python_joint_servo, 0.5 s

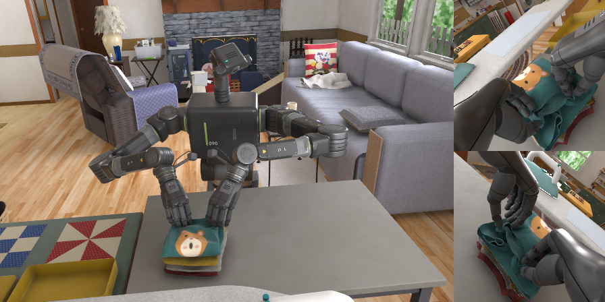R joints 73 42 -57 117 54 -72 43, 518 -83 881, 7 17 -98, 89 43 14, 0, tips 15 39 125, 21 54 126, 4 55 126, -13 54 122, -28 53 110. L joints 104 33 -92 107 65 -59 64, 537 12 899, -1 -20 -98, -93 36 -6, 14, tips 15 -30 124, 21 -63 125, 4 -57 125, -13 -57 122, -28 -59 110. Torso joints 184. Base. Camera 1415 146 1547, -90 -9 -42, -8 100 -4
right.servo_j([1.273, 0.730, -0.999, 2.046, 0.938, -1.265, 0.753])
right.gripper.move(0.000)
right.move_thumb(0.015, 0.039, 0.125)
right.move_index(0.021, 0.054, 0.126)
right.move_middle(0.004, 0.055, 0.126)
right.move_ring(-0.013, 0.054, 0.122)
right.move_little(-0.028, 0.053, 0.110)
left.servo_j([1.821, 0.585, -1.598, 1.866, 1.133, -1.022, 1.120])
left.gripper.move(0.014)
left.move_thumb(0.015, -0.030, 0.124)
left.move_index(0.021, -0.063, 0.125)
left.move_middle(0.004, -0.057, 0.125)
left.move_ring(-0.013, -0.057, 0.122)
left.move_little(-0.028, -0.059, 0.110)
torso.move(0.184)
base.move(0.000, 0.000, 0.000)

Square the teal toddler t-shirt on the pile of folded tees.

right.servo_j([1.270, 0.733, -0.999, 2.047, 0.941, -1.265, 0.752])
right.move_thumb(0.016, 0.060, 0.118)
right.move_index(0.020, 0.039, 0.121)
right.move_middle(0.004, 0.047, 0.123)
right.move_ring(-0.012, 0.047, 0.121)
right.move_little(-0.027, 0.049, 0.110)
left.servo_j([1.821, 0.589, -1.596, 1.877, 1.130, -1.026, 1.127])
left.gripper.move(0.000)
left.move_thumb(0.015, -0.038, 0.125)
left.move_index(0.021, -0.058, 0.126)
left.move_middle(0.004, -0.047, 0.125)
left.move_ring(-0.013, -0.047, 0.122)
left.move_little(-0.028, -0.049, 0.110)
